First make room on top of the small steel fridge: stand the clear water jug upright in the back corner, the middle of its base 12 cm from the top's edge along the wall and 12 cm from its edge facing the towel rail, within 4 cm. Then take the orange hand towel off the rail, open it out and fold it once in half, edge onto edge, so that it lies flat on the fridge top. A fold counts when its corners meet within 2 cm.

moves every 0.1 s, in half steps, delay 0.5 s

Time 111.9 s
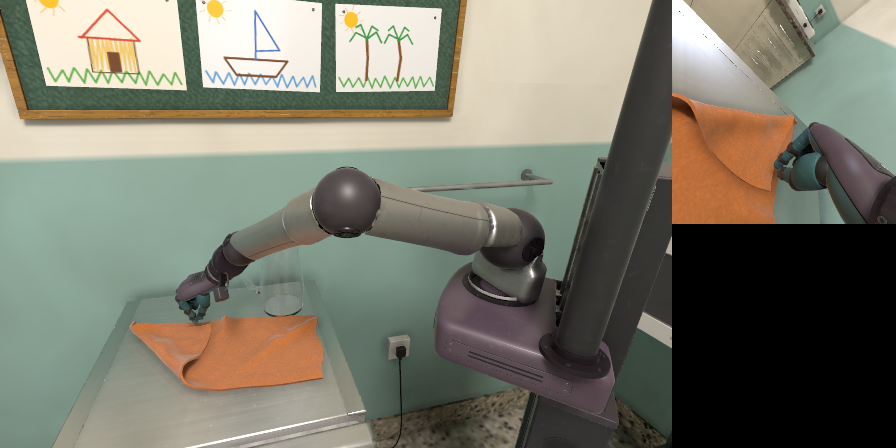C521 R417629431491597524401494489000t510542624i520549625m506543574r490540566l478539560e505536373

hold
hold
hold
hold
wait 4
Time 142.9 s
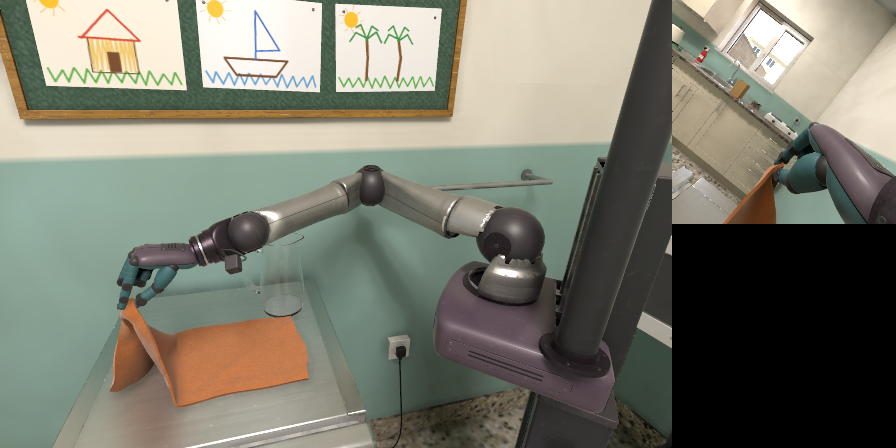C521 R411585381443578473430437467000t517537625i520551626m506545563r490543556l478542551e523555467

Re499468494
Re498444488
Re498432484
Re499430480
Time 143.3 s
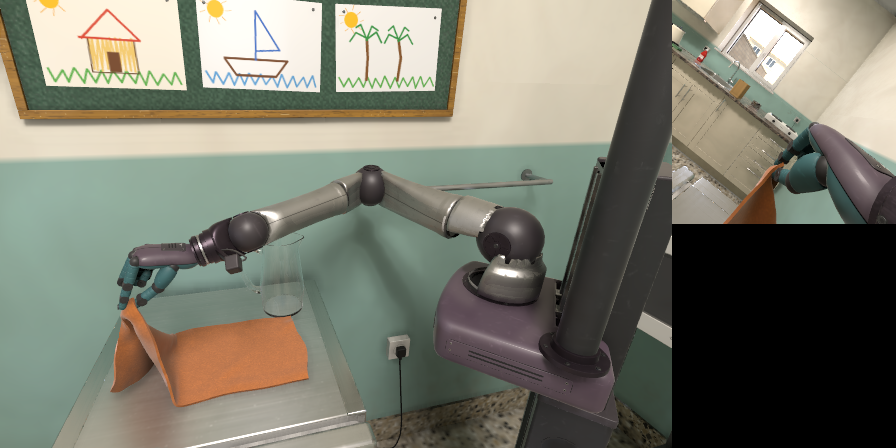C521 R411586381443578473430437467000t517537625i520551626m506545563r490543556l478542551e523555467

Re499432478
Re499436476
Re498440473
Re498444471
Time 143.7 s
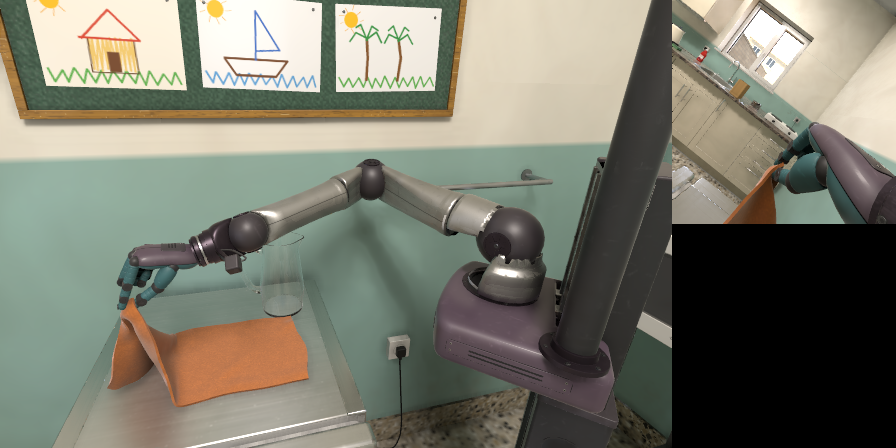C521 R411585381443578473430437467000t517537625i520551626m506545563r490543556l478542551e523548466

Re498446469
Re499446467
Re499446465
Re497448461
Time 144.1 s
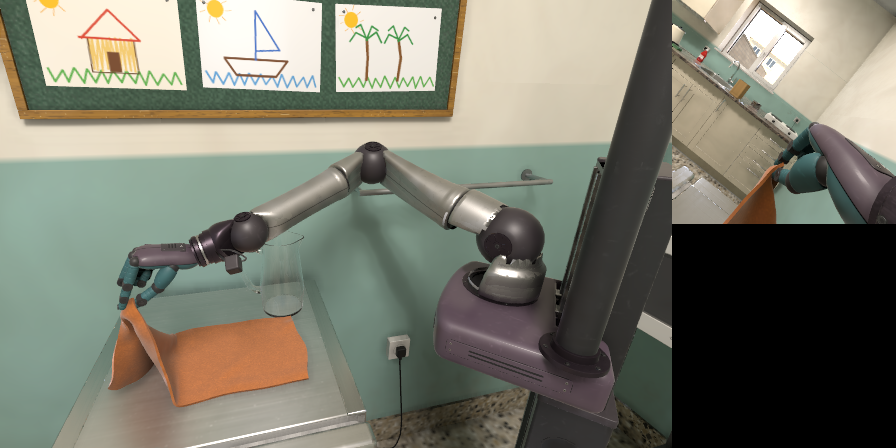C521 R411586381443578473430437466000t517537625i520551626m506545563r490543556l478542551e523537462

Re496448457
Re497446453
Re498444447
Re498444441
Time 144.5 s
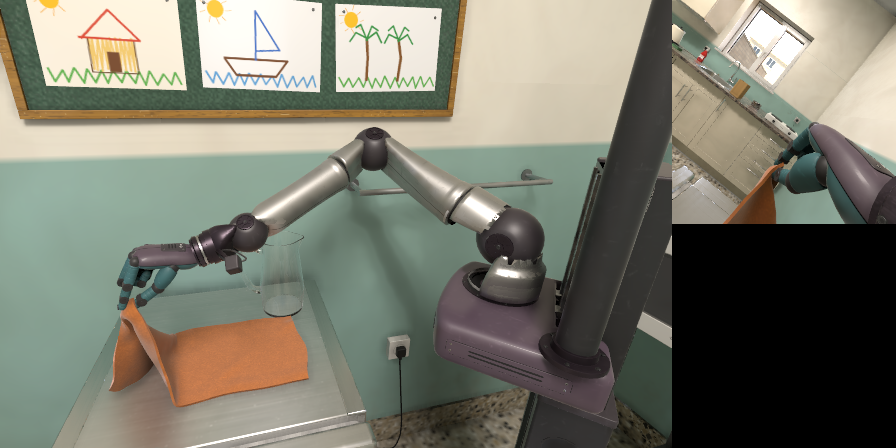C521 R411586381443578473430437466000t517537625i520551626m506545563r490543556l478542551e523528457

Re498450441
hold
R502496500500502500500
hold
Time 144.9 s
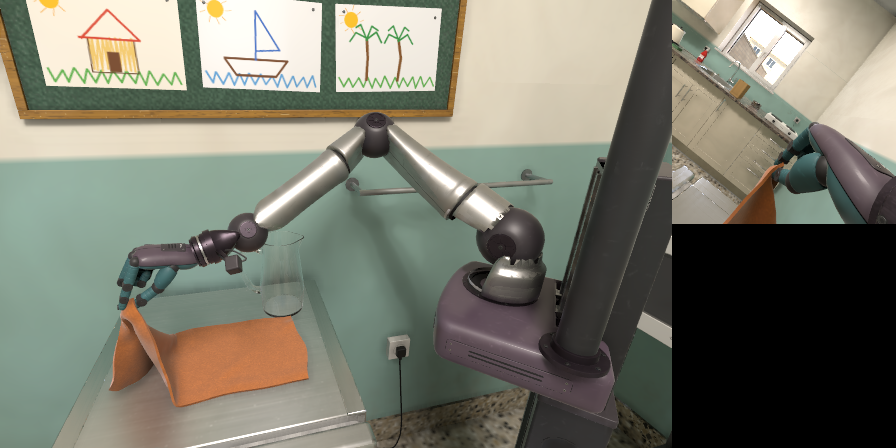C521 R411586381443578473430437466000t517537625i520551626m506545563r490543556l478542551e522520450

hold
R504498501
hold
hold
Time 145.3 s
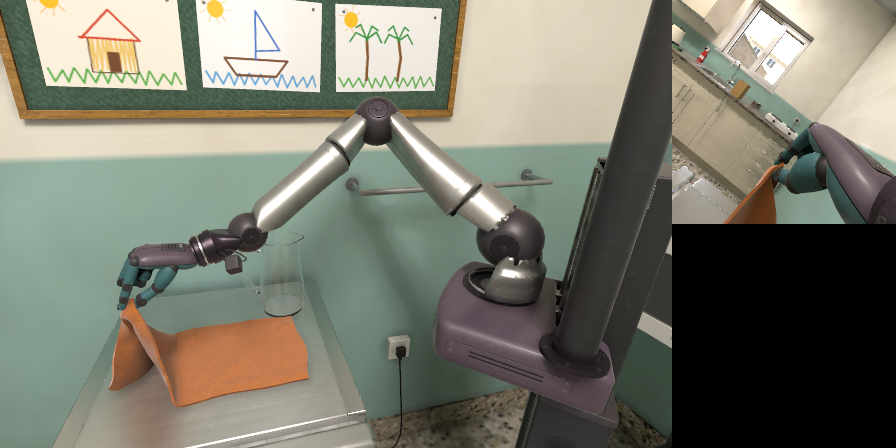C521 R411586381443578473430437467000t517537625i520551626m506545563r490543556l478542551e522513443

hold
hold
hold
hold
R516494504500498502500
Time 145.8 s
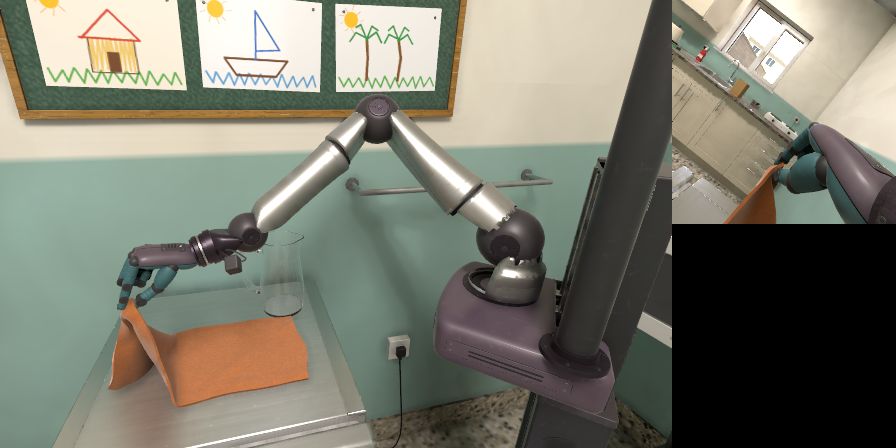C521 R411586381443578473430437467000t517537625i520551626m506545563r490543556l478542551e522513442

R533492509
R560490517498496502500
R582494520498496502500
R598504524498496502500
R606516523500496502500
R608524524500494500500
R610528524
R610534524500496500500
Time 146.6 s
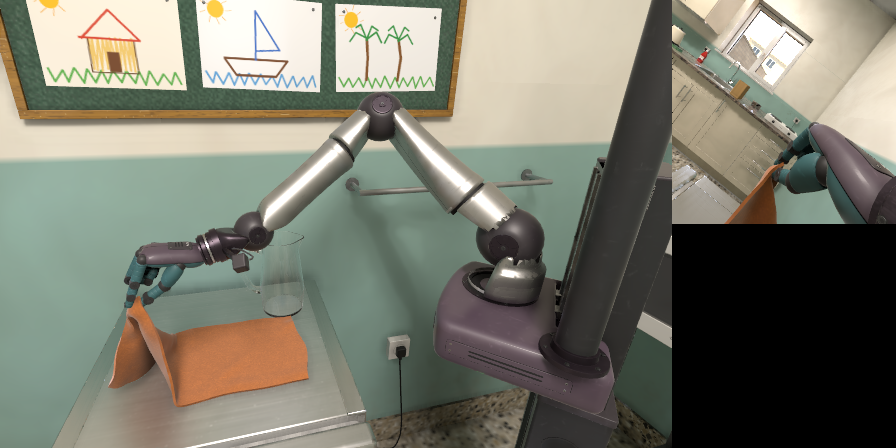C521 R416585382443577472430436466000t517537625i520551626m506545563r490543556l478542551e527510445

R608538524500496500500
R604546521
R600552520
R598556518
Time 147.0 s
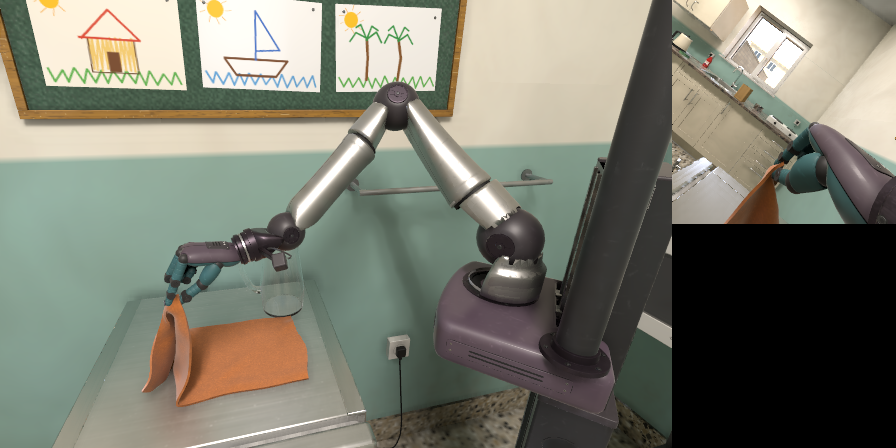C521 R433587386443577471432436465000t517537625i520551626m506545563r490543556l478542551e535505450

R594556518
R579546513
R559534511
R535520507
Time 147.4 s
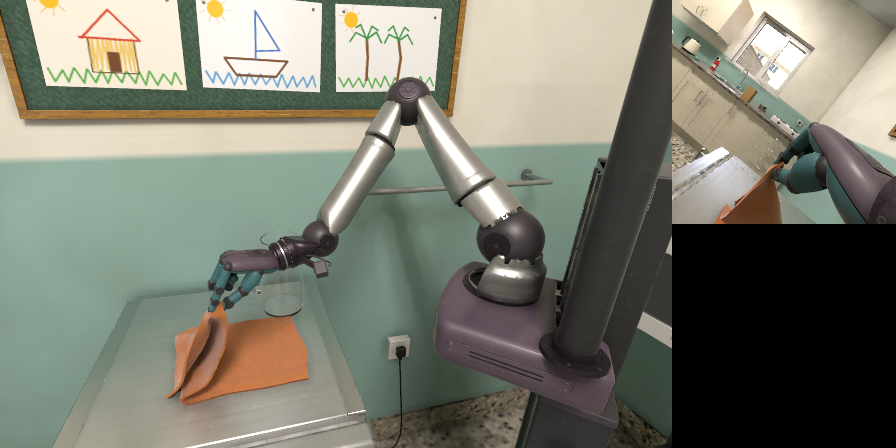C521 R450594390443577470433436464000t517537625i520551626m506545563r490543556l478542551e540505454

hold
hold
hold
hold
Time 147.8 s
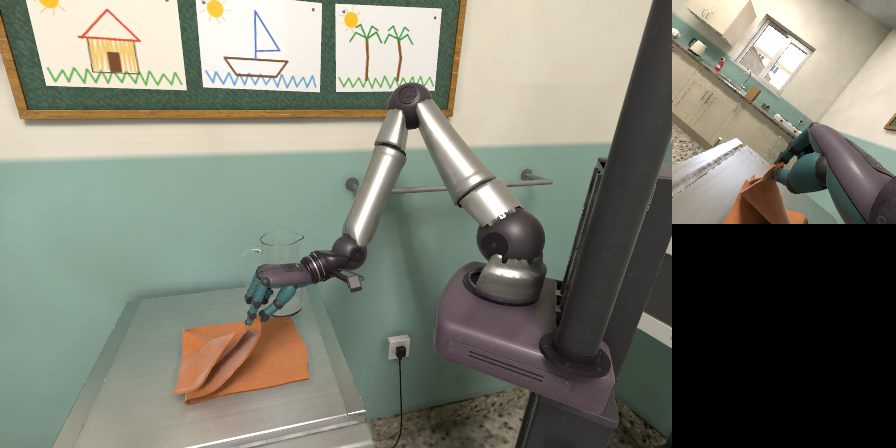C521 R464602392443576470433436464000t517537625i520551626m506545563r490543556l478542551e542508458

hold
hold
hold
hold
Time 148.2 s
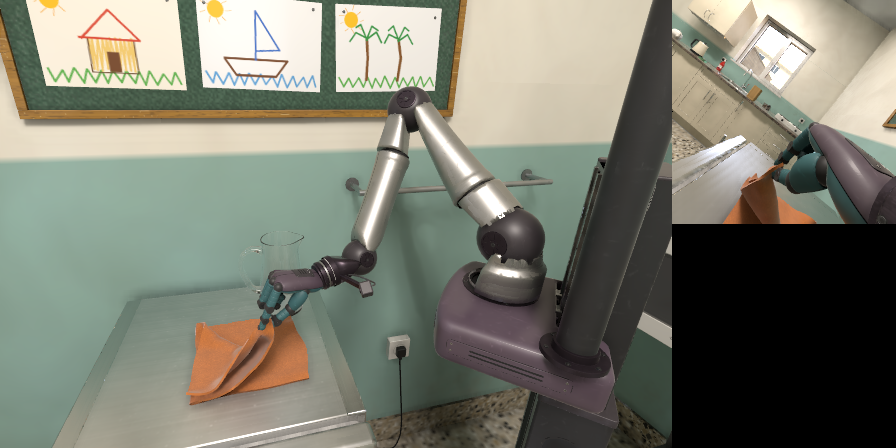C521 R467604393444577469433436464000t517537625i520551626m506545563r490543556l478542551e542509459

R506504499500506498500
R510510499501512496500
R516520498501524494500
R522528501501534492500
R526536502502542488500
R528538502504544486500
R528540502504546486500
R530542502504546486500
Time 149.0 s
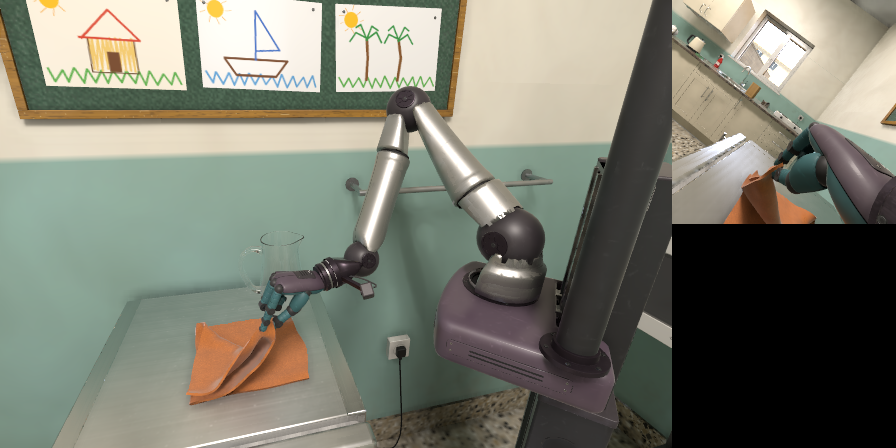C521 R468606393443578473429437468000t517537625i520551626m506545563r490543556l478542551e540509458

R528542504506546487500e432544466
R528542504504546486500
R526538504504546486500
R524536501502548488500
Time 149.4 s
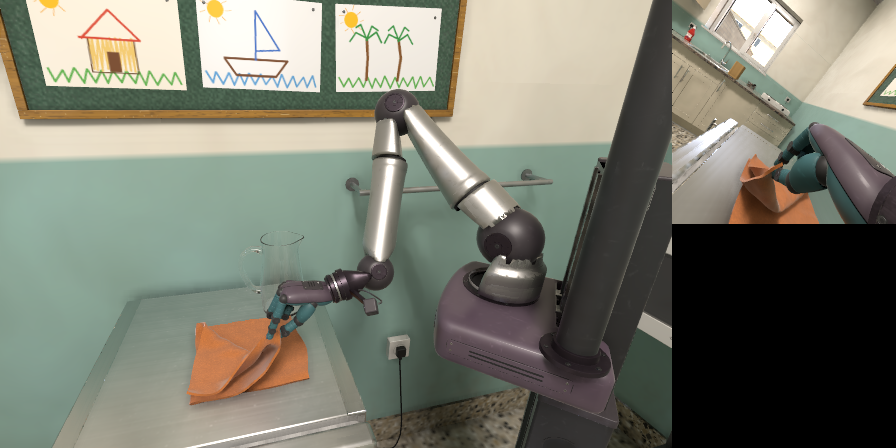C521 R472612393444582486420442485000t517537625i520551626m506545563r490543556l478542551e532511452

R522534501501548490500
R520532501499548492500
R518532501499548494500
R518530501499548494500e454572471
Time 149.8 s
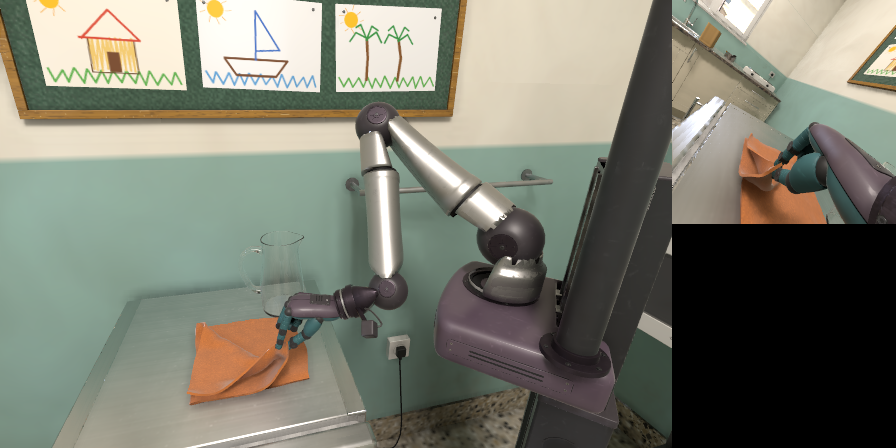C521 R476619395449586502414449506000t517537625i520551626m506545563r490543556l478542551e521519447

R518530501499548494500e458570470
R518532503497548493500e463556462
R518532503499544494500e467536449
R516532502499540494500e473522448
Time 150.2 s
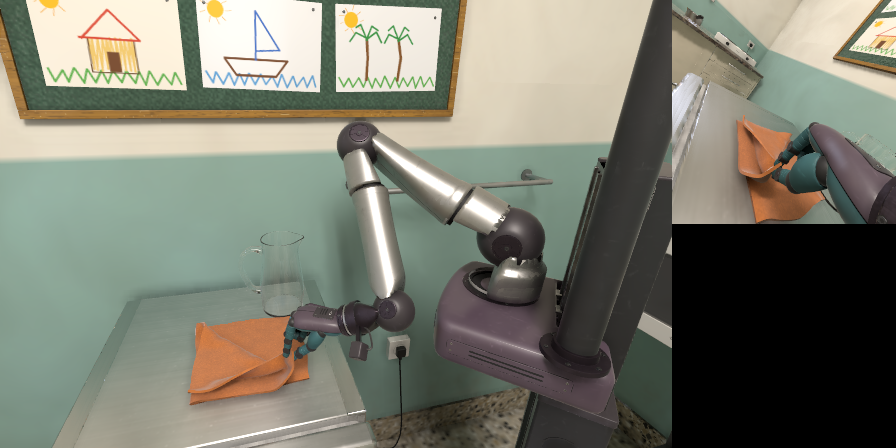C521 R479625395455588514417453529000t517537625i520551626m506545563r490543556l478542551e511529441

R512530502499534496500e479518450
R510528501500528498500e480516455
R508524501500520500500e485512462
R506518501500514500500e490506470
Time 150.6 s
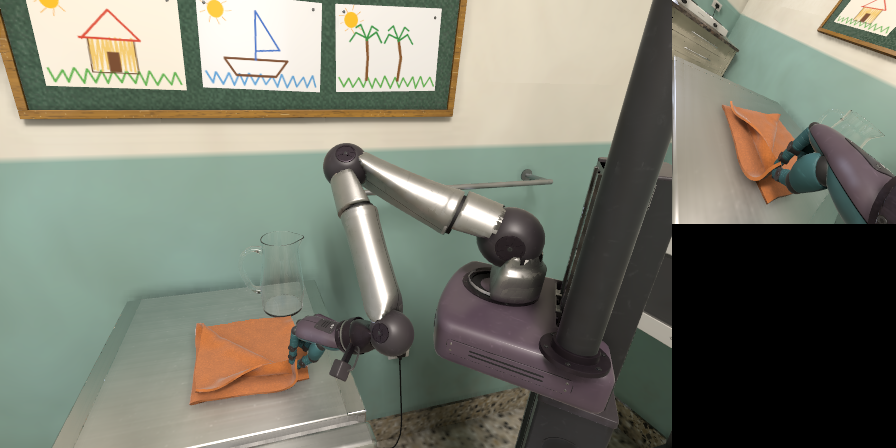C521 R482630396464590524426457551000t517538625i520551626m506545563r490543556l478542551e505538435

Re495502479
hold
hold
hold
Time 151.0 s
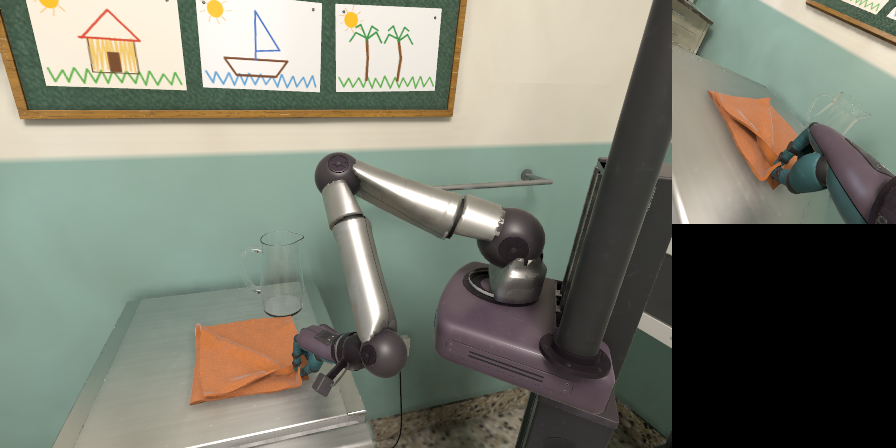C521 R484635396470591529434458563000t517538625i520551626m506545563r490543556l478542551e502541428

hold
Rt499515495i499487495m500500501r500500501e501494492
R502498500t498500498i497502499m500499505r500500503l501499503e502486488
R504496501t498483499i496523501m500499509r500498508l501498507e501478480
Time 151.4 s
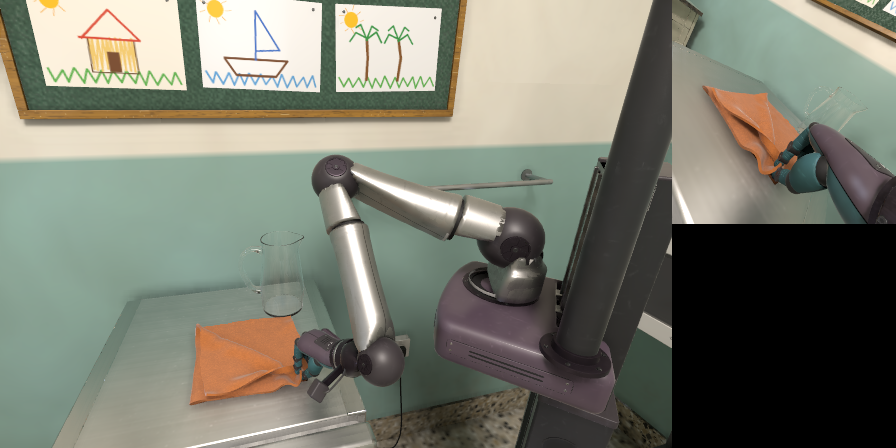C521 R484636396471591530437458565000t517537625i520551626m506545563r490543556l478542551e501541425

R504494501t499478499i497527501m500501508r500498506l501498505e503476478
R502492500t500476499i497528498m500500506r500499503e503472478
R502488500t500479499i499514497m500500502r500500502l500500502e505470480
R504484499498498498500t500482499i500505499m500499503r500500502l500500502e510464483
R503476496496496497500t499486499r500499503e516454490
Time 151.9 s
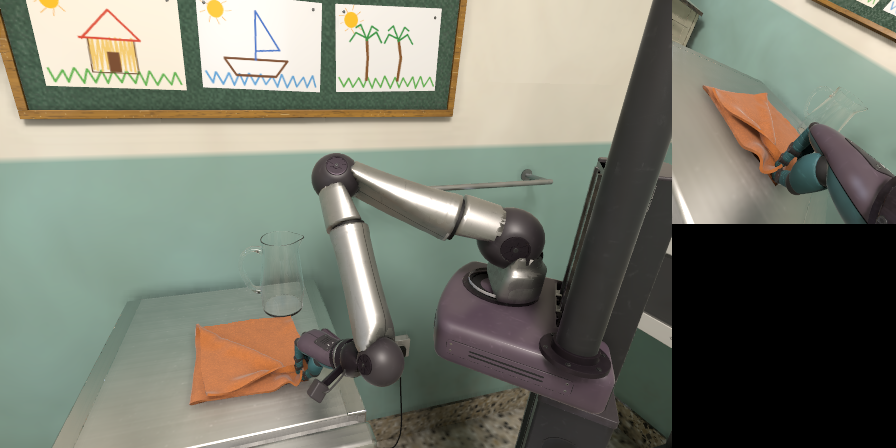C521 R484636396471591530437458565000t515534625i517554627m507544567r490542559l479541554e501539424

R495462495495490493500t499491500i500499501r500500502l500500501
R481448493492484489500t500503501i500496500m500500499
R457446492488476486500t500514501i500491499m500500497r500501498l501500499
R434450493486470484500t501521500i501486498r500500497l501500497
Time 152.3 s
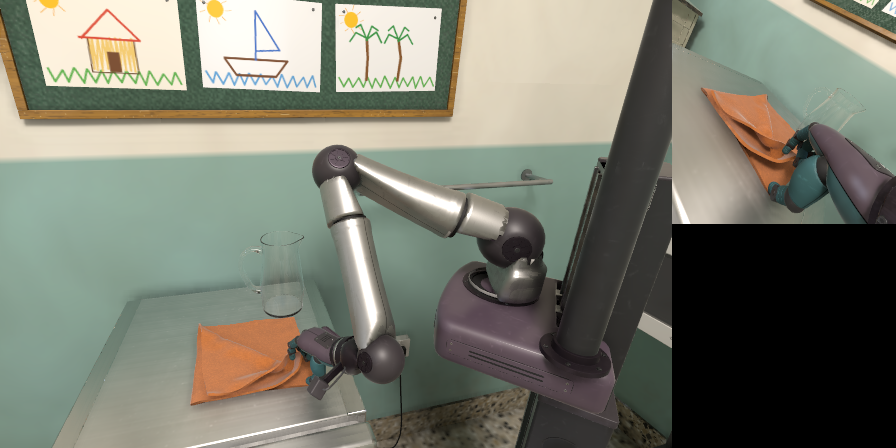C521 R484634396471591530436458565034t516513623i515580625m507544573r490541564l479540558e502534421

R418456492486464482500t500504500i500503500m500500501r500500501l500500501
R408460493488460482500r500500502
R408466495488458482500t500493501i499510501r500500502l500500502
R412476495490456482500r500500501e541476552
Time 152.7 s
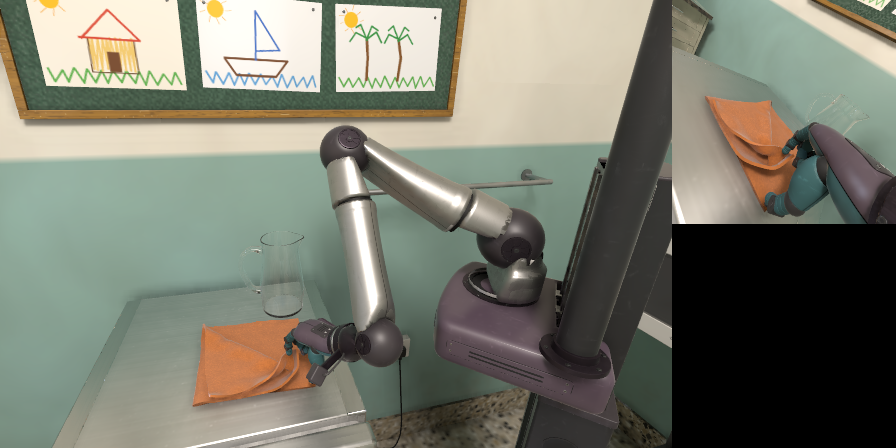C521 R481628395474594524429465561035t515510624i515576625m507544573r490541565l478540559e508523424

R415488498490456482500
R419500500492458483500
R423508503492458485500
R427510502494460485500
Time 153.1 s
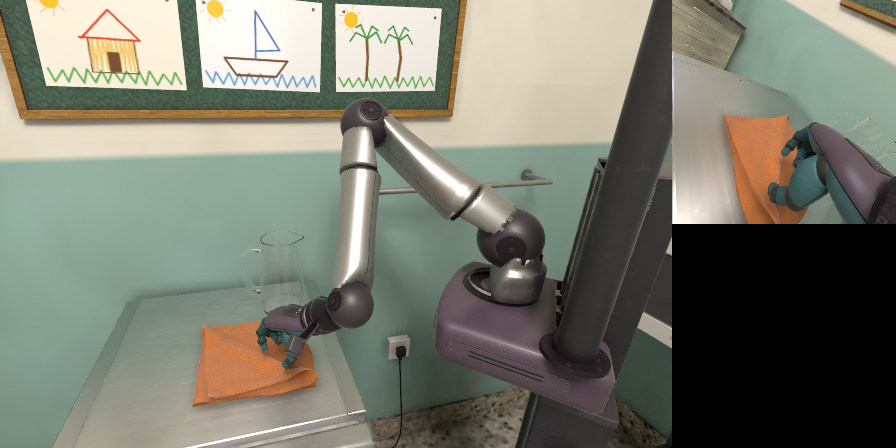C521 R467622393480597512415477547031t515515624i515578625m507544574r490541566l478539559e517513433

R441508504496466487500
R455506502495476491500
R476502501497486495500
R490500501
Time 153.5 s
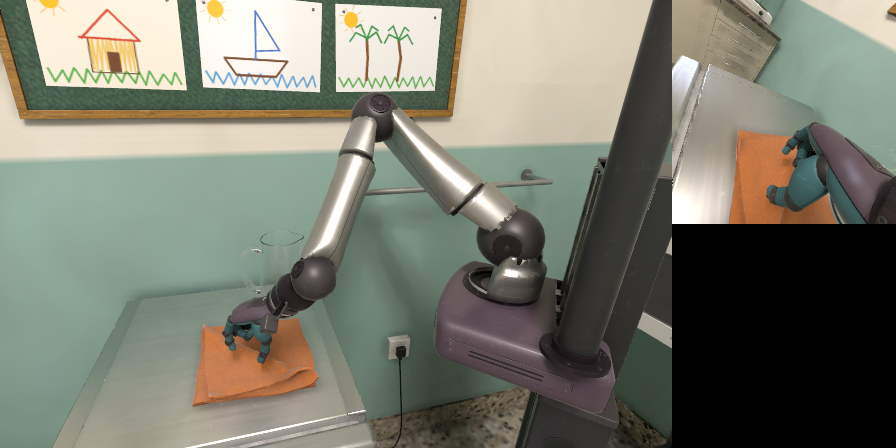C521 R454622393489599504404488526033t515514625i515579625m507544574r490540566l479540559e521512439

hold
R502498502500498500500
hold
hold
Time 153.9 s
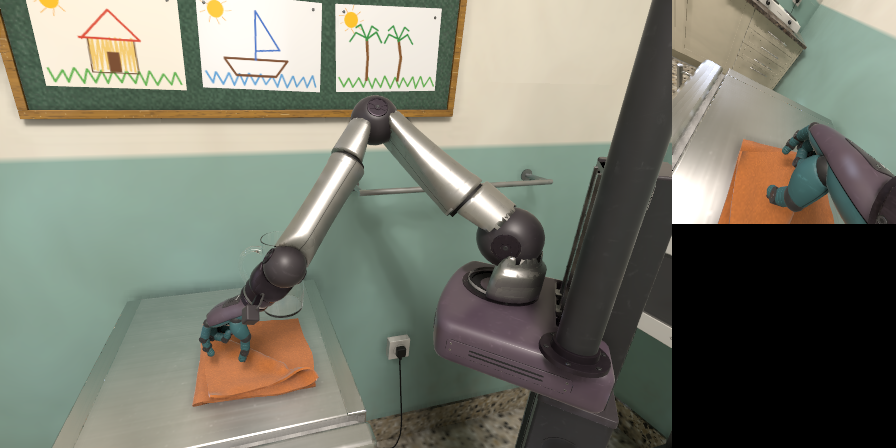C521 R445623393495600501401495511033t515514625i515579625m507544574r490540566l479540559e521513441

R502498500
R502500498500504502500t500507500i500495500
R505500495501508504500
R508500489505514511500i500495500
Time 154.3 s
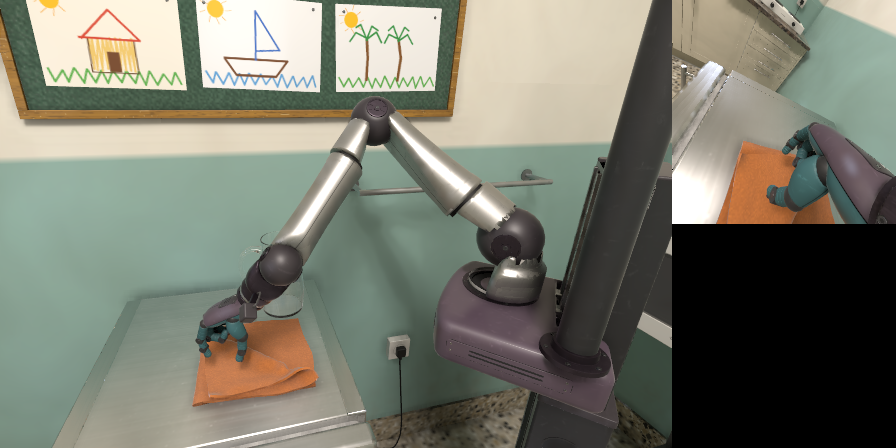C521 R445623393495600501401495510033t515514625i515579625m507544574r490540566l479540559e521514441

R512498484506524515500t500504500i500495500e480516483
R513498478507530521500t500504499
R514498476509536523500t500502500
R514498474510536526500t500505499i500495499m500500499r500500499
R514498472510538526500t500499500i500499500m499500500r500499500
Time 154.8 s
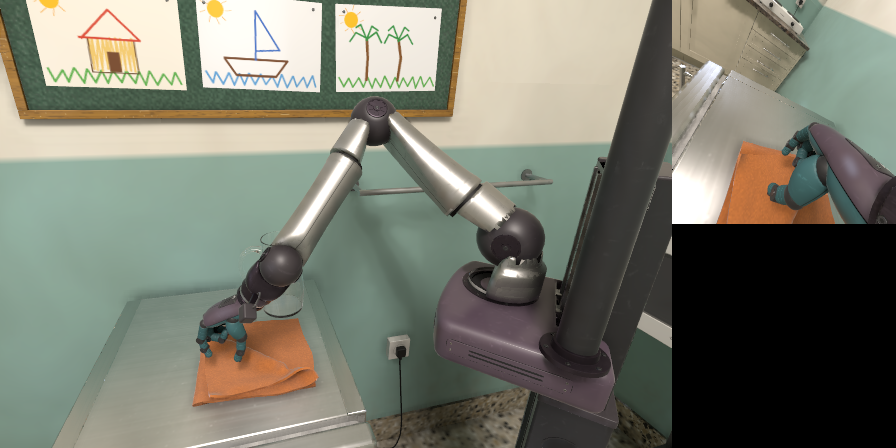C521 R445623393494600501401494512025t515519625i515575625m507544574r490540566l479540559e520514440

R514500472510538528500t500499500r500499500
R516500474510538528500m500500501r500500501
R514502474510538526500
R514502474513538524500r500501500
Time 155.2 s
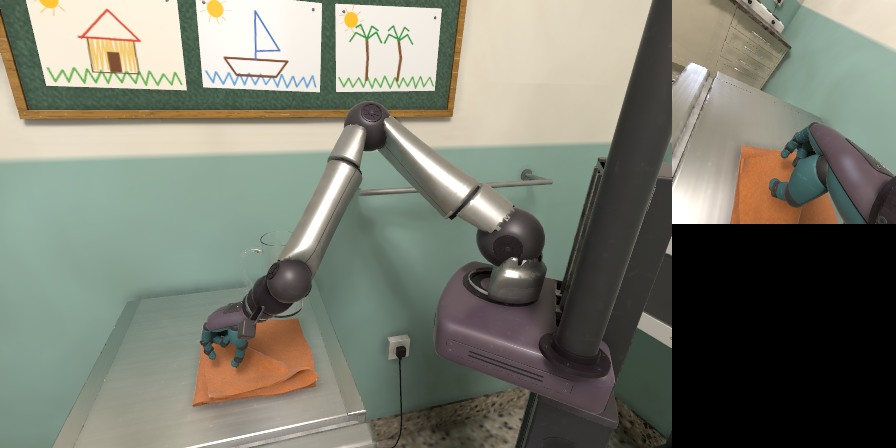C521 R446623389484598507406482528020t515523624i515571625m507544574r490540566l479540559e515517435

R514506476515538522500
R511510477519538521500
R511512477521536519500e466566416
R511514477522536517500e472562411
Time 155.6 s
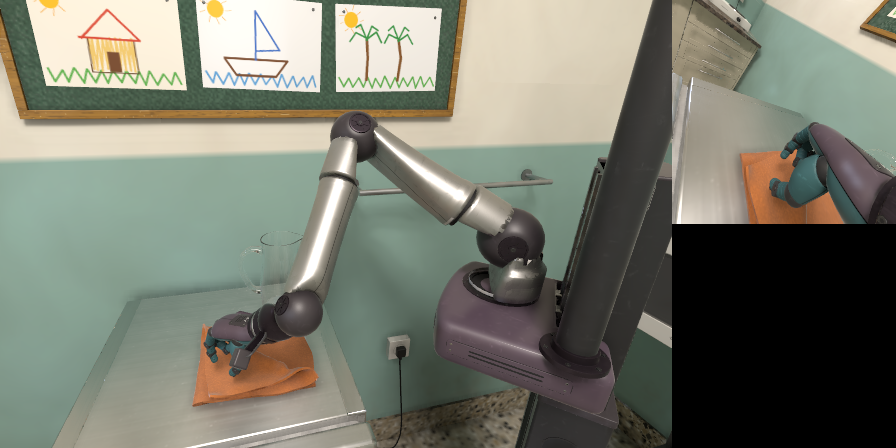C521 R448623385472594517417467546019t515523624i515570625m506544574r490540566l479539559e508522423

R511514479522538517500e482554400
R509514479522538517500e492548390
R509514477522538517500e498548387
R509514477520538517500e504550389
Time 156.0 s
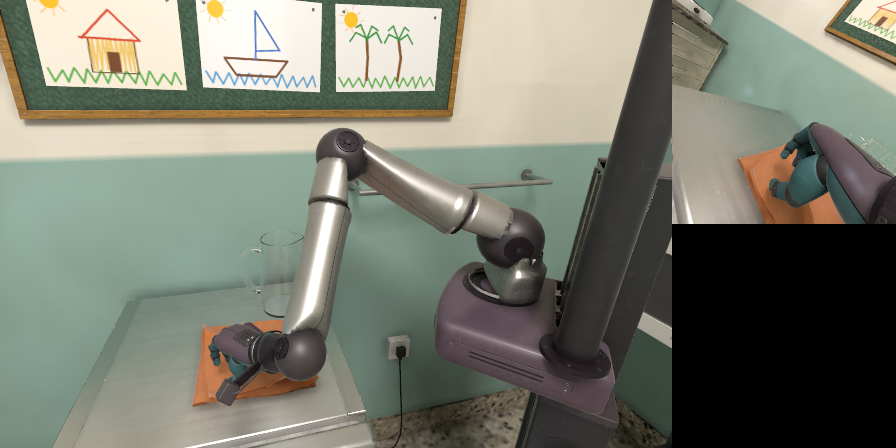C521 R449624382466588532434453558020t515523624i515571625m506544574r490540566l479540559e502530410

R509512481518532515500e508546404
R508510485514526512500e511536423
R505504491509516507500e508526447
R505500495505510505500
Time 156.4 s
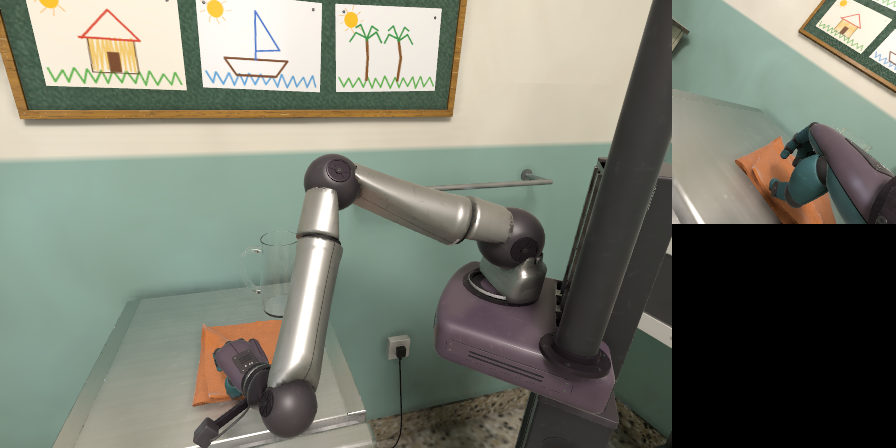C521 R450627379466580549452440564020t515523624i515571625m506544574r490540566l479540559e499539394

hold
hold
hold
hold
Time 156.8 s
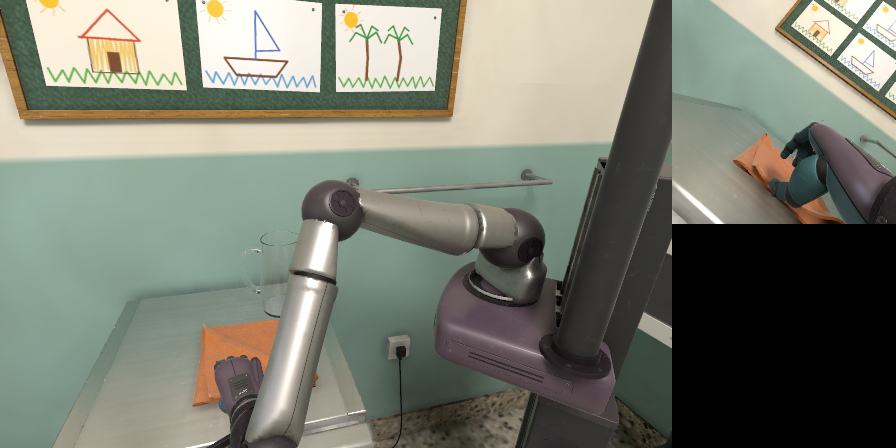C521 R451629376470572563468431565020t515523624i515571625m506544574r490540566l479540559e501545380

hold
hold
R500498502
hold
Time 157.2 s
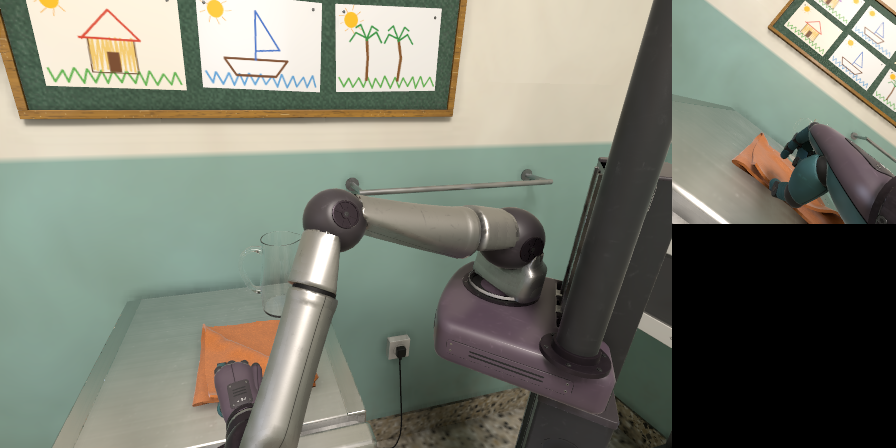C521 R451629376471571565471429564020t515523624i515571625m506544574r490540566l479540559e501546379

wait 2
R490504501e504504486
R475510503e508506475
R461518504e509514467
R454520508e509518465
R460516512e505516480
R471510520e501510494
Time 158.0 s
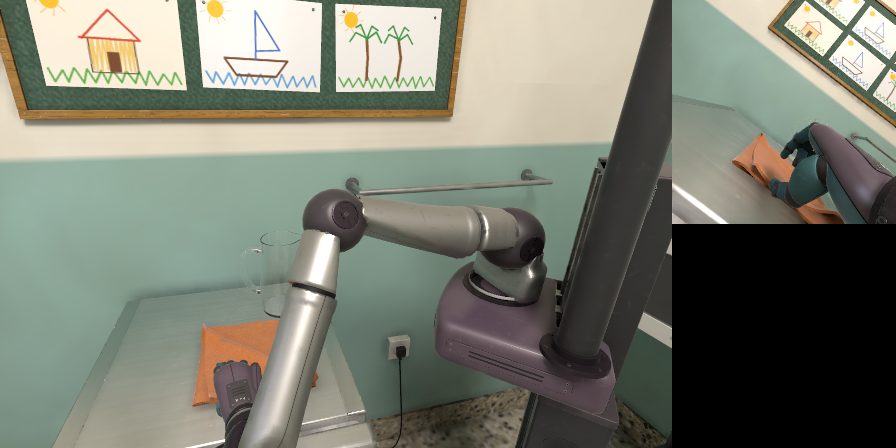C521 R451629376471571565471429564020t515523624i515571625m506544574r490540566l479540559e501546379

R482504528
R489502533
R496498530
R498496528
